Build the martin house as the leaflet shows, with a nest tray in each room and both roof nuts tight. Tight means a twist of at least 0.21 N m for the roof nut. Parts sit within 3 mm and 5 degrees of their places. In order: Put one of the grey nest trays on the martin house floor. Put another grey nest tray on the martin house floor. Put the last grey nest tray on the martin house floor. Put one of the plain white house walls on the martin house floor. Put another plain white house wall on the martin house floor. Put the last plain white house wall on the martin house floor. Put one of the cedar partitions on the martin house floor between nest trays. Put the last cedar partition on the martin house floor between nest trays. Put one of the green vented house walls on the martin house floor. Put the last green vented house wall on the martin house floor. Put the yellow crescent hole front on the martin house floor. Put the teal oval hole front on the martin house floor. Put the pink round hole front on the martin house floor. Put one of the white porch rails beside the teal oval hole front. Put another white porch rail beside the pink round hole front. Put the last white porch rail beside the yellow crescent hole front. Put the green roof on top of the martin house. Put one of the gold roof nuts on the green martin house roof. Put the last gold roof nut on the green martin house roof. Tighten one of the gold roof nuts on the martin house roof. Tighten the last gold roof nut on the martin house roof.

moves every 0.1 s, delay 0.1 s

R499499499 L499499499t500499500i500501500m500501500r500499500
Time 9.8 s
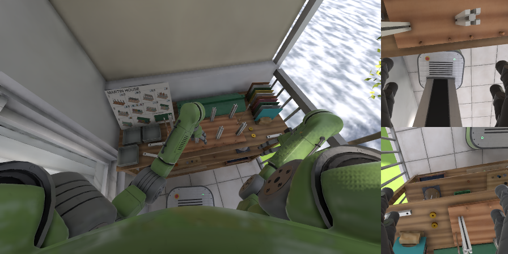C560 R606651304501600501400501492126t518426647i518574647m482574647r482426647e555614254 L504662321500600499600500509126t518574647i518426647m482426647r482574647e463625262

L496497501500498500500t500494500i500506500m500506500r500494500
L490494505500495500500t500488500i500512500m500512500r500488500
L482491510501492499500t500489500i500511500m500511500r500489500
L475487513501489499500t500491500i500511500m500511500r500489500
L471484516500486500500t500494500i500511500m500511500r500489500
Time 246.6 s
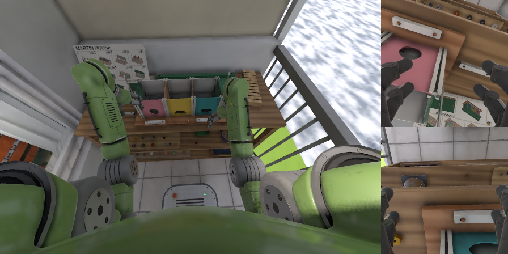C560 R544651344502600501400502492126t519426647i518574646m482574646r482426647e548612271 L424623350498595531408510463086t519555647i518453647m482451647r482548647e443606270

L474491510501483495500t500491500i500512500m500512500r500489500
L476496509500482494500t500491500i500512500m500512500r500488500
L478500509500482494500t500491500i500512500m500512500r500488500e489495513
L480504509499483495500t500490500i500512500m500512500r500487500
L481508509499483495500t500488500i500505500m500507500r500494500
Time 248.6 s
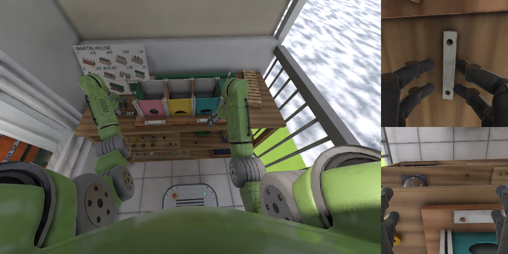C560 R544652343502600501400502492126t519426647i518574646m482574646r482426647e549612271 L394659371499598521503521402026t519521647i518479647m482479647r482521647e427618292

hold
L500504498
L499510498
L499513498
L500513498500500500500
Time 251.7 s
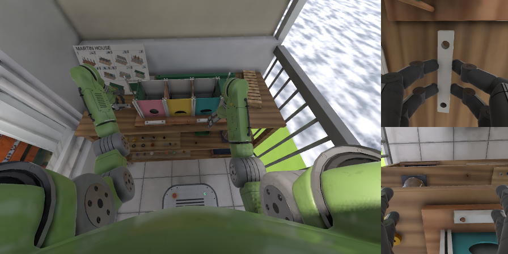C560 R544652343502600501400502492126t519426647i518574646m482574646r482426647e549612271 L396644370499598522508522403013t519515646i518485646m482485646r482515646e427613293

L521451493502493498500
L524460492501494498500
L526468491501495498500
L531478489
L537487487500498500500
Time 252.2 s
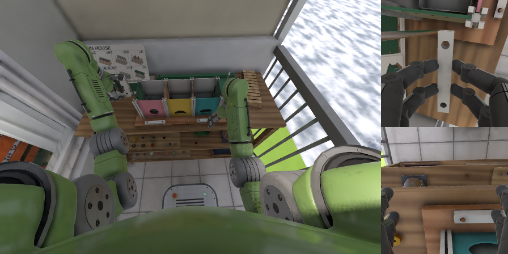C560 R544652343502600501400502492126t519426647i518574646m482574646r482426647e549612271 L408621366499597526520526406013t519515646i518486646m482485646r482514646e432603292

L545495483500499500500
L551502480501500500500
L552508478500501500500
L550513478499502500500
L546518479498502500500
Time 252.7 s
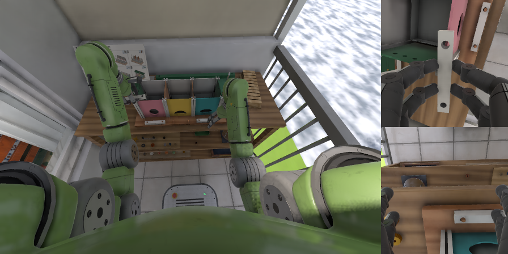C560 R544652344502600501400502492126t519426647i518574646m482574646r482426647e548612271 L434620356498596528521527406013t519515646i518486646m482485646r482514646e446605278

Re500501501 L542521481498502500500e516507475
L542525483497503500500e514507478
L542527485497503500500e512512484
L543530489497503500500e512515491
L543530495497502500500
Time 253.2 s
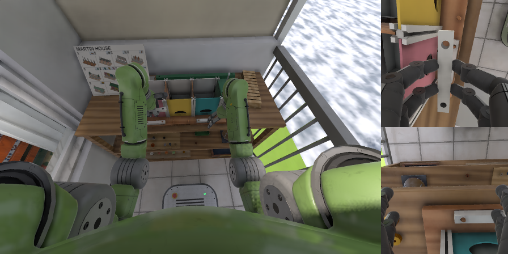C560 R544651344502600501400502492126t519426647i518574646m482574646r482426647e548613271 L458633347498597524516524404013t519515646i518486646m482485646r482514646e454611268

L543531501496503500500e512510503
L541530506497503499500
L536528509498503499500
L530524510498503500500
L522517509
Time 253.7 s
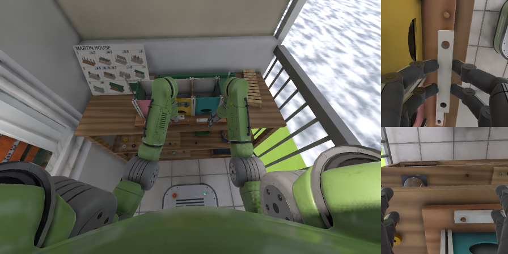C560 R544651344502600501400502492126t519426647i518574646m482574646r482426647e548612271 L479649350498598518511518402013t519515646i518486646m482485646r482514646e461616273

L514510507499502499500
L506503503
hold
L499499499
hold
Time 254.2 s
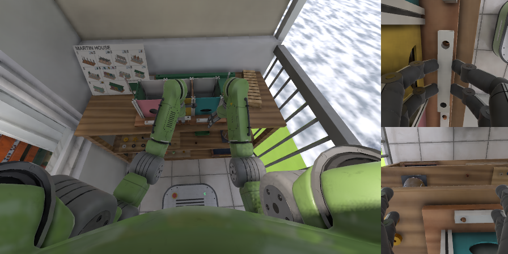C560 R544651344502600501400502492126t519426647i518574646m482574646r482426647e548612271 L485653352499599516509516402013t519515646i518486646m482485646r482514646e462617275

L499500499501500500500
hold
L500500499
L500501499
L500503499
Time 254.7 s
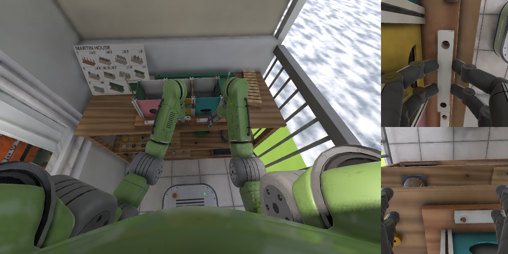C560 R544651344502600501400502492126t519426647i518574646m482574646r482426647e548612271 L484653352499599517509517402013t519515646i518486646m482485646r482514646e462618275

L500504499
L499504500
L499505500
L499506499
L499506499
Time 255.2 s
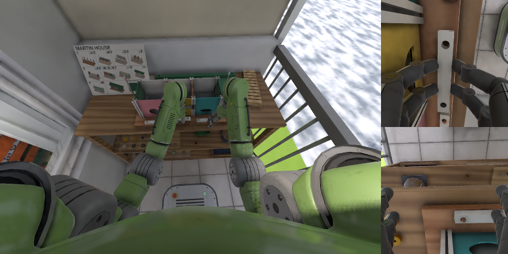C560 R544651344502600501400502492126t519426647i518574646m482574646r482426647e548612271 L484656352499599517509517402013t519515646i518486646m482485646r482514646e462619274

L499506500
L499507500
L499507499m500512496
L500507499
L500505499
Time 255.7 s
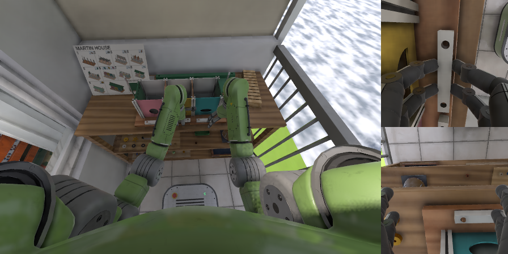C560 R544651344502600501400502492126t519426647i518574646m482574646r482426647e548612271 L484660353499599517509517402013t519515646i518486646m482485646r482515646e462621274

hold
hold
L499499499t500493497i500509497m500509497r500489495
L499498500t500498499i500503499m500503499r500496499
Lt500501500i500499500m500499500r500501500
Lt500501500i500499500m500499500r500501500
